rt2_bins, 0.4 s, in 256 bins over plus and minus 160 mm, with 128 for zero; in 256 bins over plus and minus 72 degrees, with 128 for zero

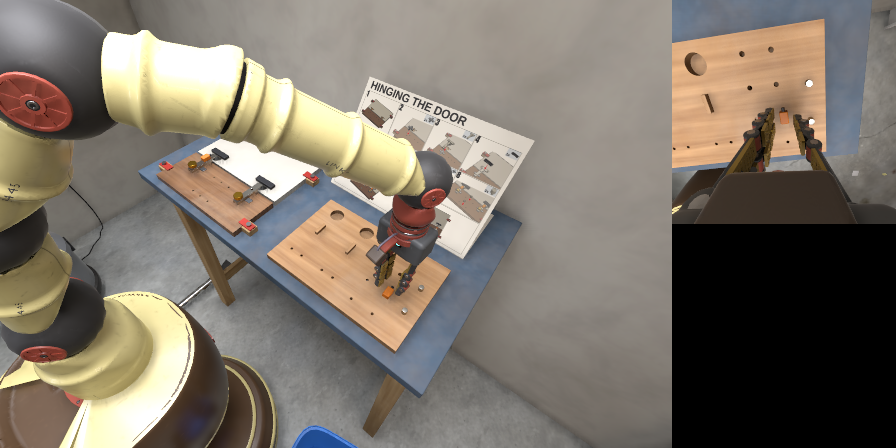R 488 -362 50, 0 0 -100, -9 -100 0, 30. Base. Camera 127 -486 642, 52 40 -76, 63 -78 2

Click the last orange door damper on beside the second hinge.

0 128 128 126 128 128 135 196 128 128 128
